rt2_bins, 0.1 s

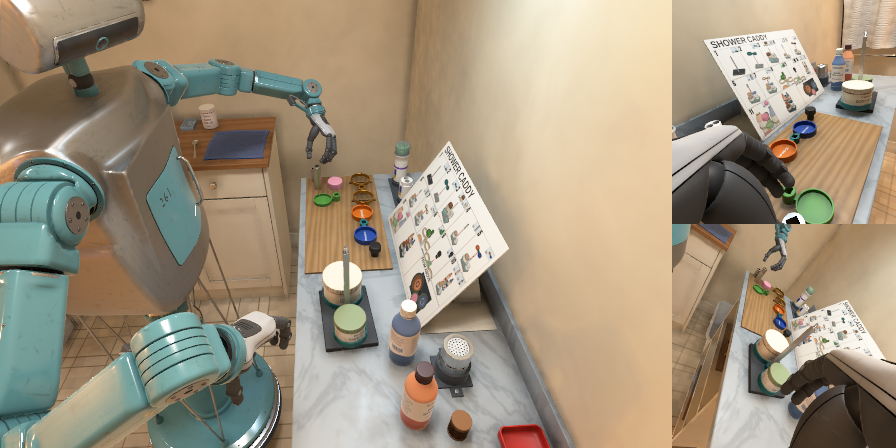R 334 -380 252, 0 1 -100, 50 87 1, 85, tips 15 -3 124, 22 97 125, 4 97 125. L 424 420 131, -34 -47 -82, -81 59 0, 38, tips 15 -19 124, 21 -72 125, 4 -73 125. Base. Camera 448 -692 787, 2 76 -65, 100 -5 -3

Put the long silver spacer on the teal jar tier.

0 128 128 128 128 128 128 28 128 128 128 128 128 128 128 128 128 128 128 128 128 128 128 152 128 128 128 128 128 128 128 128 128 128 128 128
